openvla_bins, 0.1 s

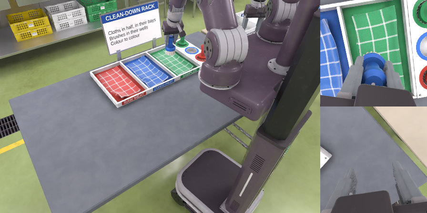R 462 -394 1216, 0 71 70, 100 -2 2, 62. L 52 -339 1233, -9 48 87, 96 -18 20, 34. Base. Camera 758, 1 -72 -70

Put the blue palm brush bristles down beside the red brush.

128 128 128 128 128 128 167 138 121 134 128 132 134 77 128 128 128
